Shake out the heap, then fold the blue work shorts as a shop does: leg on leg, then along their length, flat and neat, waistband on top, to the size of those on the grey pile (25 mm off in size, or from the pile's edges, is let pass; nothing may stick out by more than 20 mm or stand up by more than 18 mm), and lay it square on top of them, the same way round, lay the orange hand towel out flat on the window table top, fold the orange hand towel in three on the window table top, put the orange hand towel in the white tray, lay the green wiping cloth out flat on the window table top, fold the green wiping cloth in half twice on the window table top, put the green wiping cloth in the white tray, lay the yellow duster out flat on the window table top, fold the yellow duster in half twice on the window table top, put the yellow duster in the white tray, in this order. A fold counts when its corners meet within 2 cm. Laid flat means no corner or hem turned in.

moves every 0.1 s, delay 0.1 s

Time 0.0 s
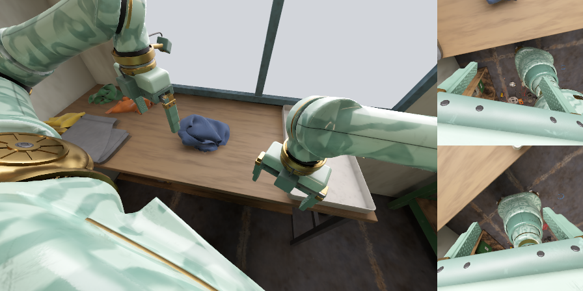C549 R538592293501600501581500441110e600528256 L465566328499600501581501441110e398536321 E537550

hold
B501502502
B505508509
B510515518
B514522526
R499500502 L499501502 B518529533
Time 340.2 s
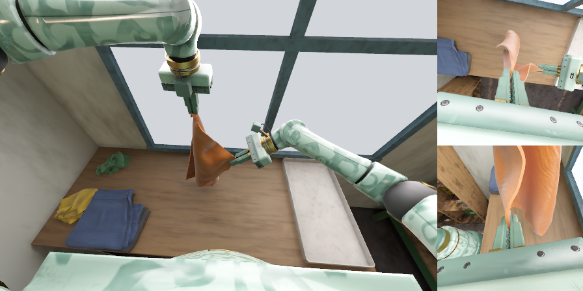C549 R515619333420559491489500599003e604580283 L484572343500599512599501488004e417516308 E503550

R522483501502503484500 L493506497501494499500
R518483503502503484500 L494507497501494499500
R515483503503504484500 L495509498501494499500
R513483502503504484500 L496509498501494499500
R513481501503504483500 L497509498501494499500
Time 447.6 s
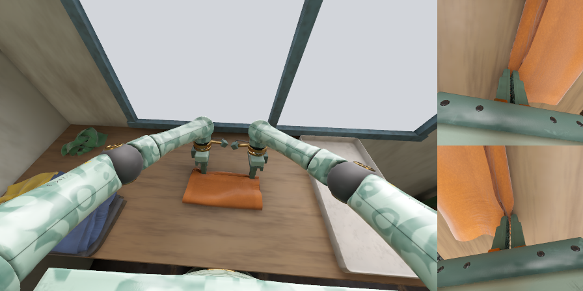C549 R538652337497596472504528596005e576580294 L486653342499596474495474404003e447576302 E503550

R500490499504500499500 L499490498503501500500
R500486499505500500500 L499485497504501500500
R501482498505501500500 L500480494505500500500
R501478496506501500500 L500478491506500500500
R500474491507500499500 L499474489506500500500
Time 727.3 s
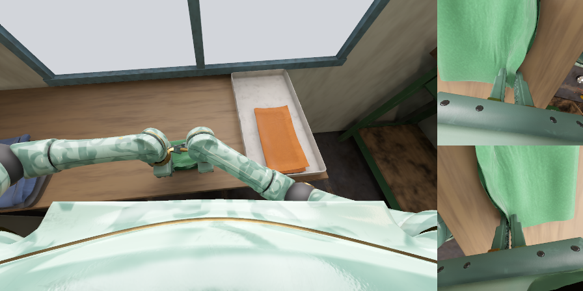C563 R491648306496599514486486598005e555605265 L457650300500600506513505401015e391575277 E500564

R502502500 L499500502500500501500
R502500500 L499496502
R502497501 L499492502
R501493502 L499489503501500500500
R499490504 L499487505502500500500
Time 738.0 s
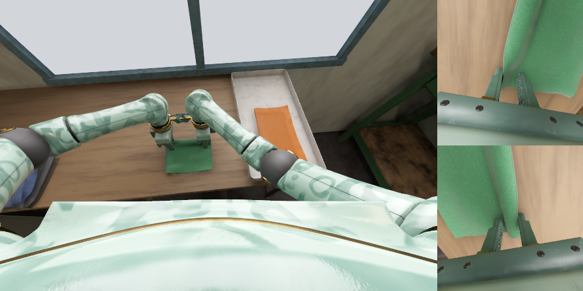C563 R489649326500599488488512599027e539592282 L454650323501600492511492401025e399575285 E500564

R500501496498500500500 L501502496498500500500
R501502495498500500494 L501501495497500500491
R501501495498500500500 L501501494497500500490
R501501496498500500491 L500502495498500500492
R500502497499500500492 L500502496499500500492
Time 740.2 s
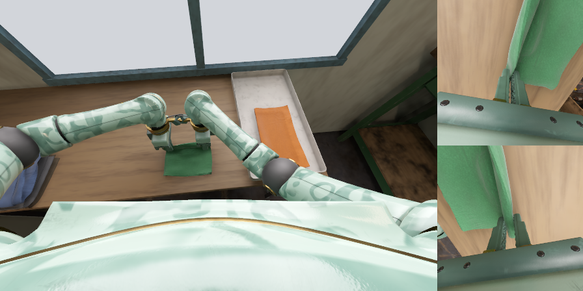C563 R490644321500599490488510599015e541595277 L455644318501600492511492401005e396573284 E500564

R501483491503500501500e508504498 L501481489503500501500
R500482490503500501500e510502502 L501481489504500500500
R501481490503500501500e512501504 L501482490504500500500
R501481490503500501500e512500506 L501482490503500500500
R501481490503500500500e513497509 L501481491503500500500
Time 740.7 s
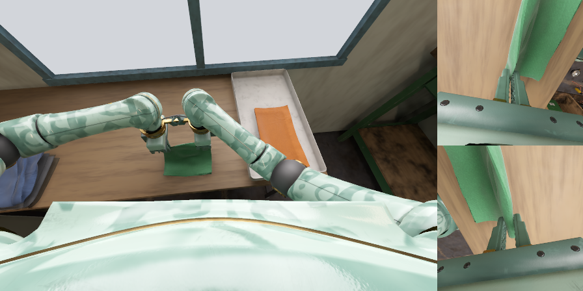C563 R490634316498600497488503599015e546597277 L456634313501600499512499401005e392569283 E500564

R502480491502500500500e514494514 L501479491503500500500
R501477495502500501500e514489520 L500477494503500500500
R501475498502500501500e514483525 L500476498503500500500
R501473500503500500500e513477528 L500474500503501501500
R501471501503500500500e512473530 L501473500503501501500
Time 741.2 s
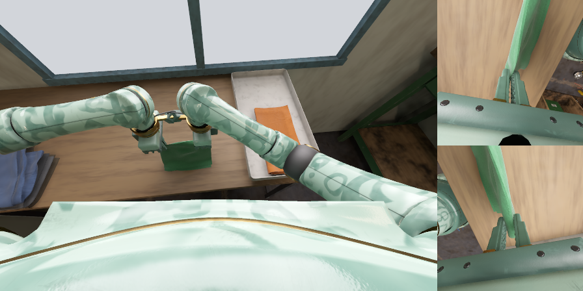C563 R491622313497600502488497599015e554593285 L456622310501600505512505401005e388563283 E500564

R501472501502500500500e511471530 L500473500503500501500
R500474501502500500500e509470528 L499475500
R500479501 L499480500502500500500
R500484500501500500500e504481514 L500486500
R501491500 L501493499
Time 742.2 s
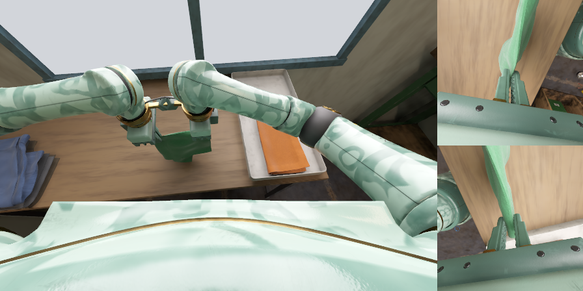C563 R491608314497600507488492599015e559577301 L456608310501600510511510401005e387555285 E500564

hold
hold
R498501499500500503500 L498498500500500503500
R496502499499501506500e505507496 L497496501500501506500
R495504500498501509500e509509494 L497493501499501510500
R494505500498501512500 L497492501498501512500
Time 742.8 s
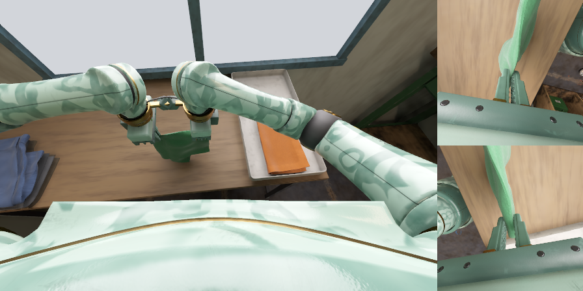C563 R490609314491599507489493599015e560578300 L455607310495599510510510401005e388554287 E500564

R494506499498502513500 L497491501498502513500
R494506499498502514500 L496490501498502514500
R493506499499502514500 L496490502498502514500
R492505500499502513500 L497491503498501513500
R491506500499501513500 L496491502498501513500
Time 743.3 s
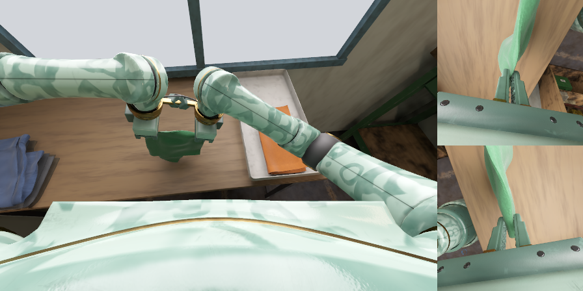C563 R486612313468595503494494600015e565589291 L453603311471596506505508400005e397545298 E500564

R490506500499501514500 L496491502498501514500
R489506499499502514500 L496491502498501514500
R489506499499502513500 L496490502499501513500
R489505500499502513500e500515478 L496491502499502513500
R488504500499501514500 L496492502499502514500
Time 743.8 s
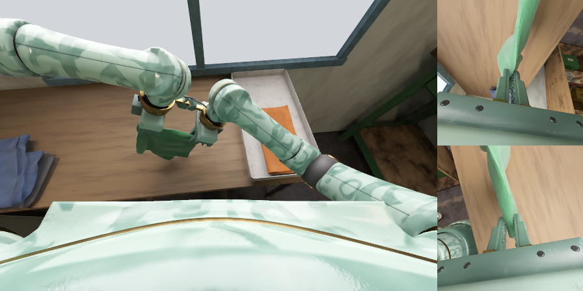C563 R480616314446584502498496600015e566597281 L451598312449586504501506400005e408533306 E500564

R487503499499501514500 L497492502499501514500e528477510
R485503499499502514500 L497491503499501513500
R484502499500502513500 L496491503499501513500
R484501500500501513500 L496491502499501513500e529480504
R484502501500501514500 L496491501500501513500
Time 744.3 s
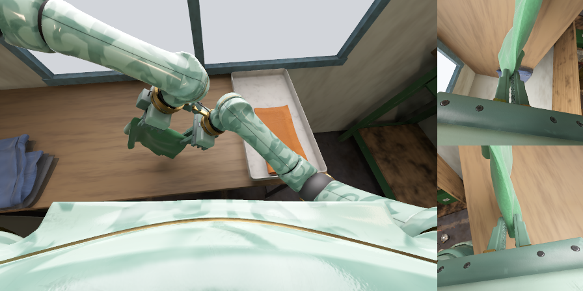C563 R473617313427568502501498600015e565603271 L449593314429570504498503400005e422522310 E500564

R484502501500502514500 L497490502500501513500
R484502501499502514500 L496491502500501514500
R483500501500501514500e490508487 L495491501500501514500
R483499501500501513500 L495491500500501513500
R482498501500501513500 L496491500500501513500
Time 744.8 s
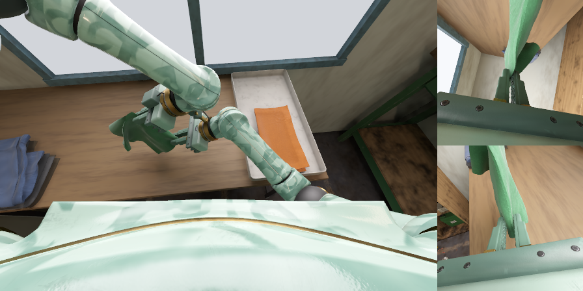C563 R464619314412548503503499600015e561606263 L446589315414551505495502400005e437515312 E500564

R482496502500501514500 L496491501500501513500e531490497
R483497502500502513500 L496491501500501513500
R486497502501502511500 L497493501500501511500
R491499501501501507500 L498495502500501507500
R496499500500500504500 L499497502500501504500
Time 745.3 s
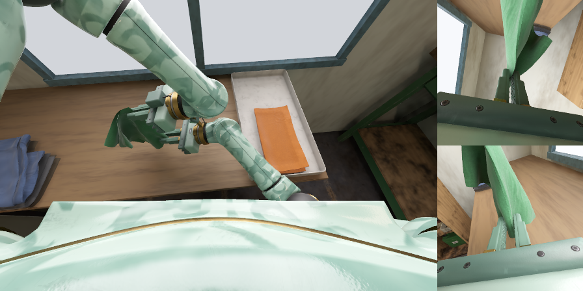C563 R455618316404527505506500600014e555607259 L444585316405531506494500400005e451512311 E500564

hold
hold
hold
hold
hold
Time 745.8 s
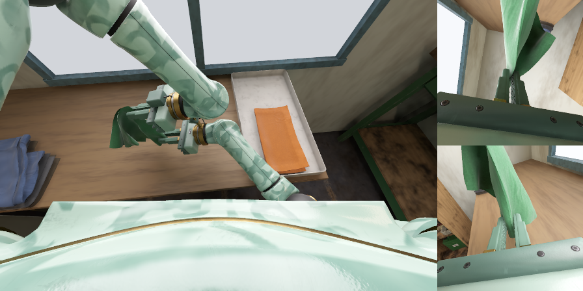C563 R454618316403525505505500600014e554607258 L444585316404529507493500400005e453512310 E500564

hold
hold
hold
hold
hold
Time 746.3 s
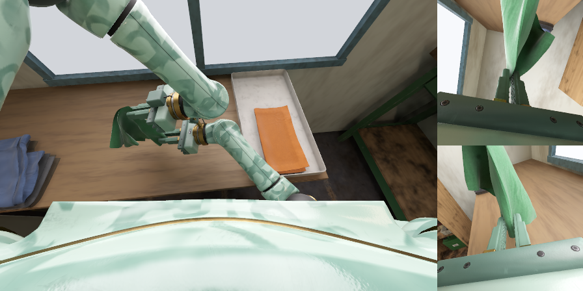C563 R454618316403525505505500600014e554607258 L444585316404529507493500400005e453512310 E500564

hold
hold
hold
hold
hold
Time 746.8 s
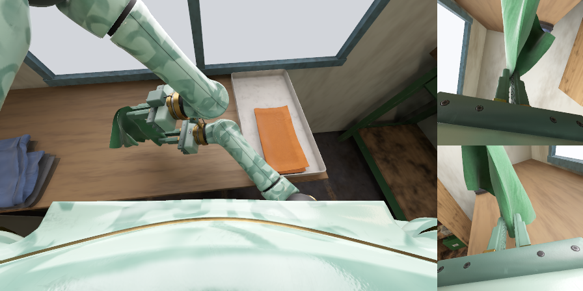C563 R454618316403525505505500600014e554607258 L444585316404529507493500400005e453512310 E500564

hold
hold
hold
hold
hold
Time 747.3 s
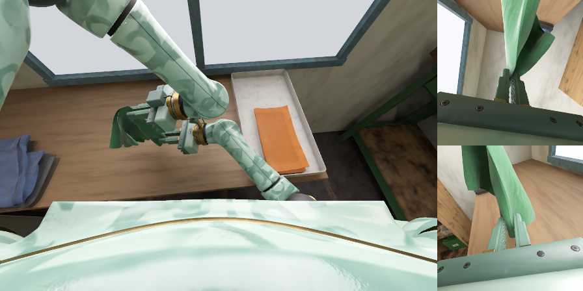C563 R454618316403525505505500600014e554607258 L444585316404529507493500400005e453512310 E500564

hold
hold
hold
R500500500500500500515
R500500500500500500508
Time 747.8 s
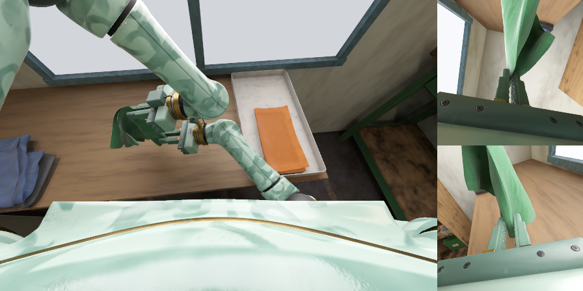C563 R454618316403525505505500600014e554607258 L444585316404529507493500400005e453512310 E500564

hold
hold
hold
hold
R501498499500500500512
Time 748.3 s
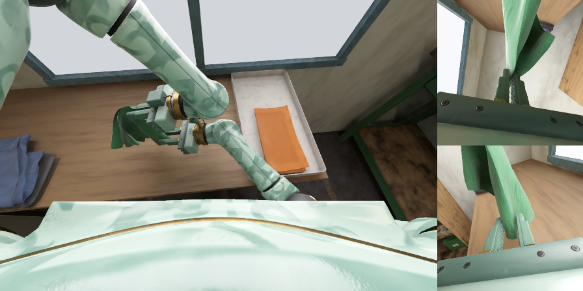C563 R454618316403525505505500600023e554607258 L444585316404529507493500400005e453512310 E500564

R504497498 L500499499
R510495498 L500498499
R518493498 L500497500
R522492497 L501495501500501499500
R522493497500500501500e516505493 L501492501500502498500
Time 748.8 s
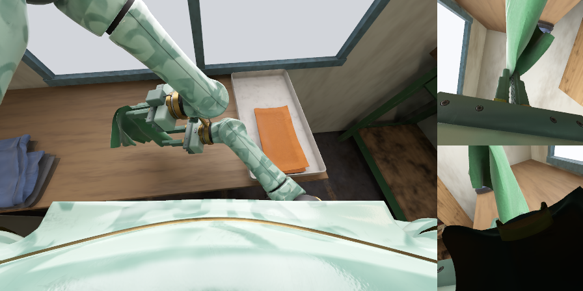C563 R460616315403525505506500600035e558608257 L444584316404529507493500400005e453511310 E500564

R518495497500501503500 L499486502499503496500
R515498497501502504503 L498480504499505493500
R513499497501502505500 L498476504498507492500e478473491
R513500496501502505495 L500476503498507491500
R513499496500503505494 L501476504498507491500
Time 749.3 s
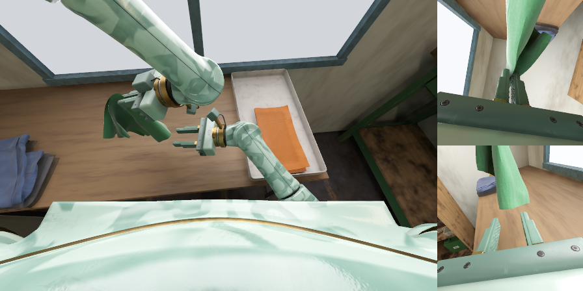C563 R469613313402519508508500600038e565609252 L444574318409540515483499401005e446501307 E500564

R513499498500503505500 L500475505499507492500e476477487
R513499498501502505500 L500474505499507492500
R513499497501502505500 L501474504498507492500
R512499498500502504500 L500477503498506493500
R509500498500502503500 L499483501499505494500e482488489
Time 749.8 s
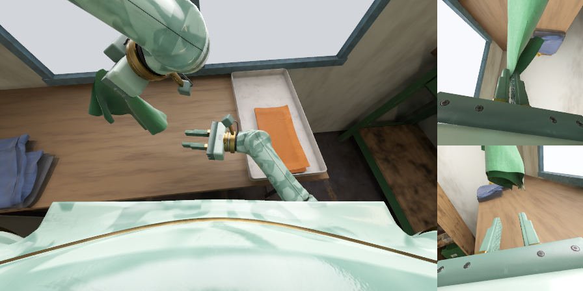C563 R476613312401511513513500599032e569610245 L444561320420554525471500404005e431490300 E500564

R506500499500501502503 L499489501
L500495500500501499500
hold
R500500500500500500496
hold
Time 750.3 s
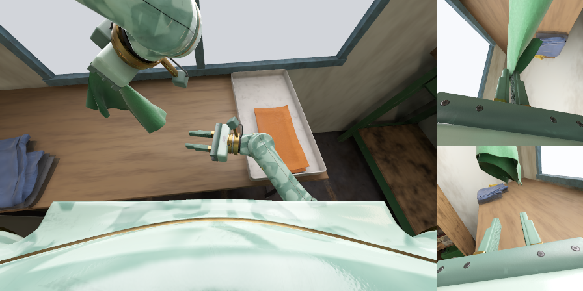C563 R478614312401508514514500599035e570610243 L444558321423558527467501405005e426487297 E500564

R500499499
hold
hold
hold
hold
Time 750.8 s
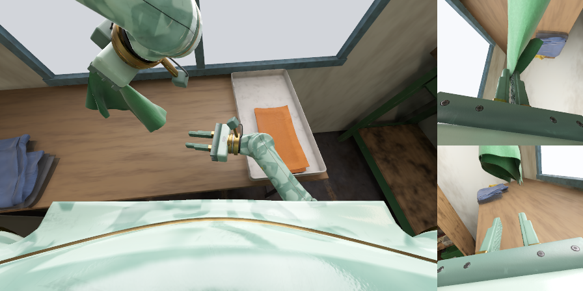C563 R478614312401508514514500599031e570610243 L444558321423558527468501405005e426487297 E500564

hold
hold
hold
hold
hold
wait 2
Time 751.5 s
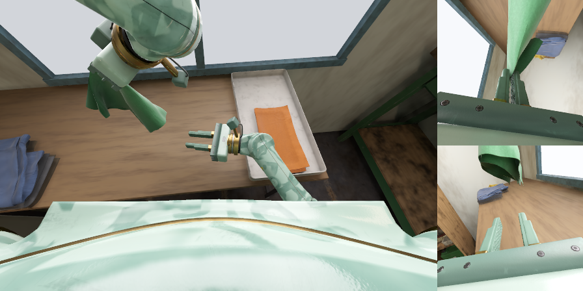C563 R478614312401508514514500599031e570610243 L444558321423558527468501405005e426487297 E500564

hold
hold
R497497501501500502503 L499497501
R495495503501499505500 L499493502
R491492507501499507494 L499487503
R489489509501498509493 L500483503
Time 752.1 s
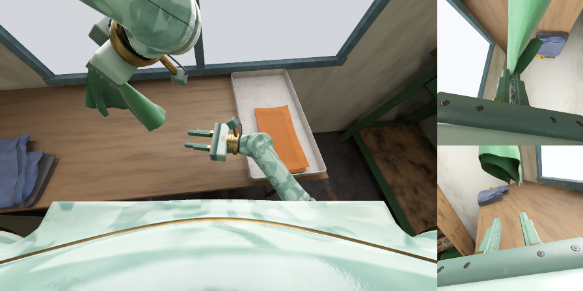C563 R477613313401505514514500599034e569610243 L444556322423558527468501405005e426486297 E500564

R488488510501498511500 L500481503e500487488
R488488510501498511500 L500480503
R488487510501499511500 L500480503
R488487509501498511500 L501479503
R488488510501498510503 L500479503
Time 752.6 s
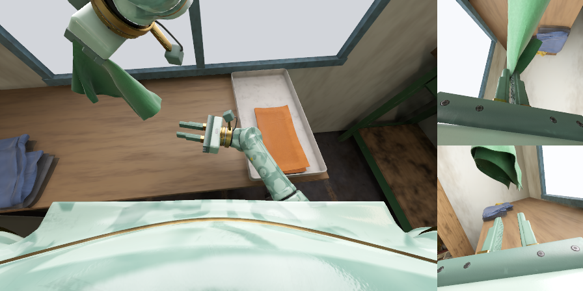C563 R470606318402486510510500599027e560610249 L443546323423558527467501405005e425480291 E500564

R488488511501499510496 L499480503e501487488
R488488510501499511500e483493515 L499480504
R489489507501498510500e489493517 L500481503
R493494505501499506500e500496515 L500489501
Re509499511
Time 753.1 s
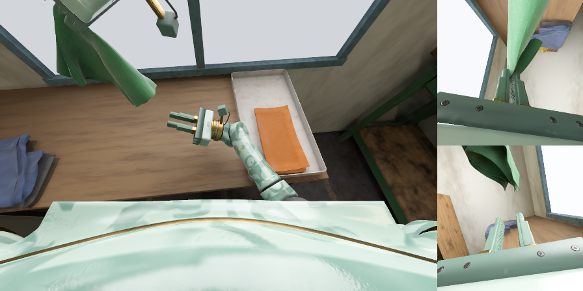C563 R464600323406467506507500600023e551607257 L443536325423558527468501405005e425475286 E500564

R500500500 L500498500
R498497501500499502500e502498506 L501495501
R497496502500499503500 L500494501
R497497501 L500496501
R499498500500500501500
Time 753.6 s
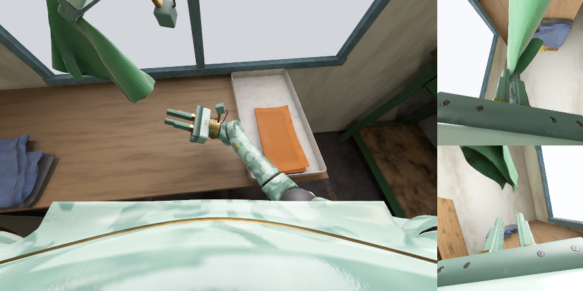C563 R462599324407463505506500600023e553606261 L443533326423558527467501405005e425474284 E500564

R500499499
hold
hold
hold
hold
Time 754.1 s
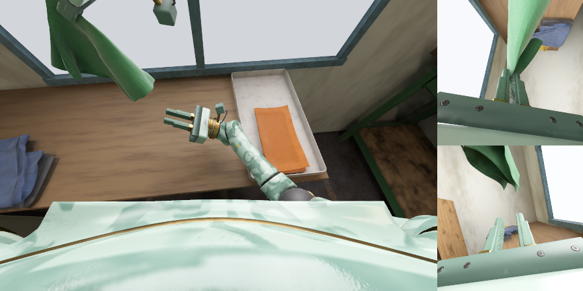C563 R462599324408462505506500600023e552606261 L443533326423558527468501405005e425474284 E500564

hold
hold
hold
hold
hold
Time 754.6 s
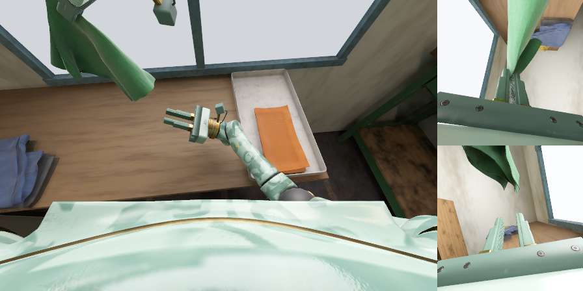C563 R462599324408462505506500600023e552606261 L443533326423558527468501405005e425474284 E500564

hold
hold
hold
hold
hold
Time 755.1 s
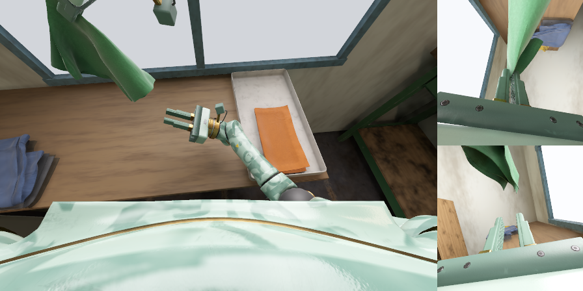C563 R462599324408462505506500600023e552606261 L443533326423558527468501405005e425474284 E500564

hold
R500498500501502500500 L500499500500499500500
R499496500502504501500 L501500502500497500500
R498494500503506501500 L502500504500496500500
R499492501504508501500e499503490 L502501505500495500500
R499490501504509502500e502503491 L502502506500494500500
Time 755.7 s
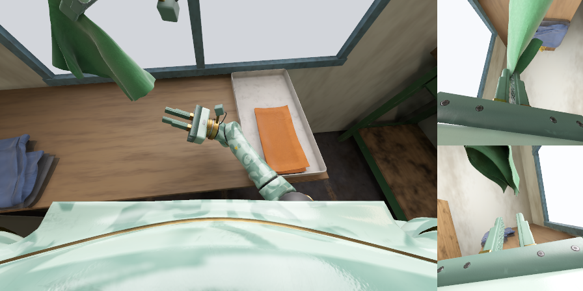C563 R462597324409461510512497599023e551606259 L444533327422558523472501404005e427474285 E500564

R498489500505510502504e502502492 L503502506500494500500
R497489501505510502500e501502493 L503501507500494500500
R498490502504509502500e500501495 L503501506500495500500
R498494501502505501497e504501500 L501501503500497500500
Re508500506
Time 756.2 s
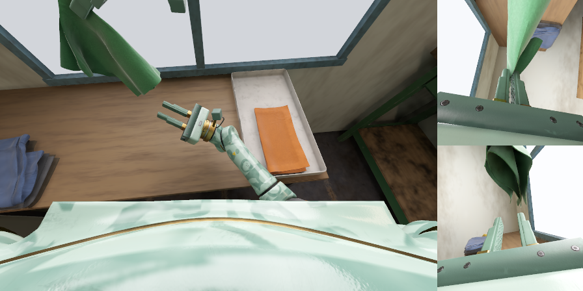C563 R460592325413456522529490595027e552608255 L445534331420558514483500402005e433475288 E500564

R500498499501501501500e509500507 L500500500501499500500
R500495500502505501500 L501500503501497500500
R498491501504508501500e495501492 L502501505500495500500
R497489500504509502500 L503502505499494500500e515500503
R497490499504508502500e493501492 L504502504500494500500
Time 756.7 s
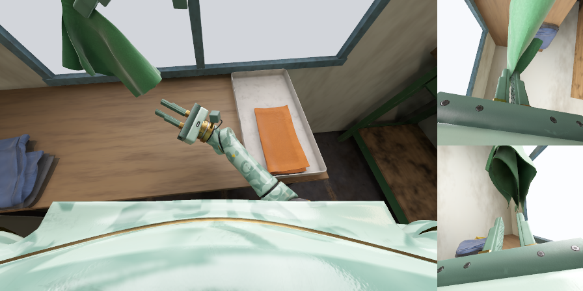C563 R460589326415454527537486592024e553608255 L446535332419558510489501401005e435475289 E500564

R499495499502505501500e502501499 L503500502
Re507500506
R500499500501501500504 L500499501
R499498500501502500500 L500500502500498500500e507498498
R499496500501503501500 L500500502
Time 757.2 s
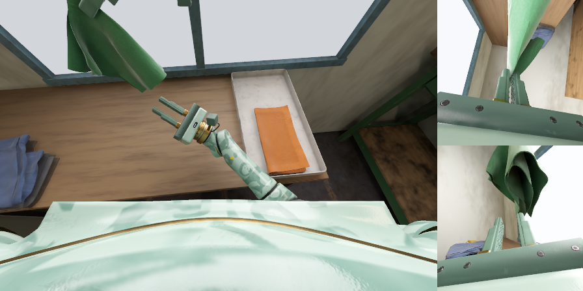C563 R459587326418452532544484589028e553608254 L447535334419558506493501400005e439476289 E500564

R500497500501502501497
hold
hold
hold
hold
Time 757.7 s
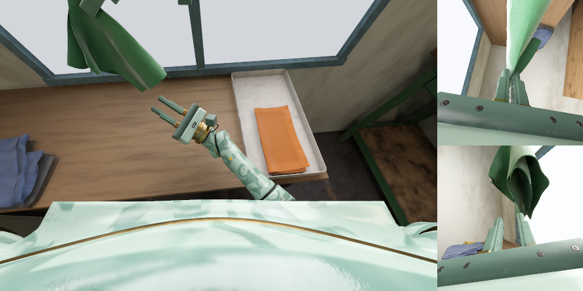C563 R459586326419451533546484587025e552608253 L446535334419558505494501400005e441475289 E500564

hold
hold
hold
hold
hold
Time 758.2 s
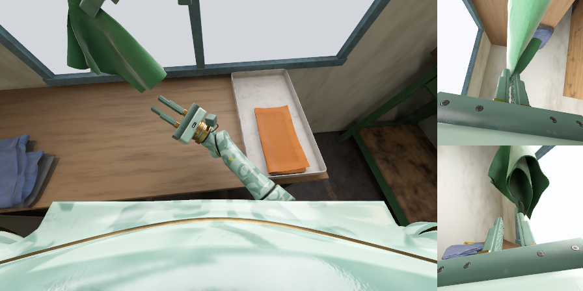C563 R459586326419451533546484587025e552608253 L446535334419558505494501400005e441475289 E500564

R500500499
hold
hold
hold
hold
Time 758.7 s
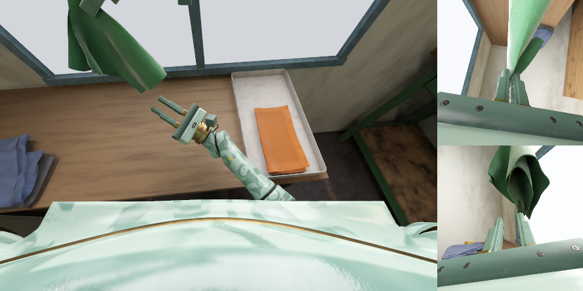C563 R459586326419451533546484587025e552608253 L446535334419558505494501400005e441475289 E500564

hold
hold
hold
hold
hold
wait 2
